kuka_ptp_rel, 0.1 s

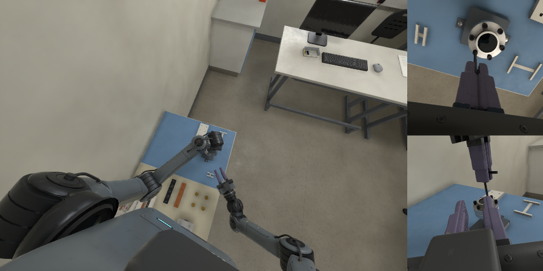R joints 21 25 -117 64 68 18 55, 309 -20 181, 61 79 0, 79 -61 0, 24. L joints 2 -2 -21 89 -26 -92 -26, 403 66 185, 0 0 -100, 95 31 0, 4. Torso joints 728. Base. Camera 207 25 1013, 29 16 -94, 47 -88 0

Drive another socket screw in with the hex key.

L: PTP_REL {A1 0.66, A2 -0.27, A3 0.96, A4 -0.83, A5 -5.47, A6 0.04, A7 -7.14}
L: GRIP(0.0)
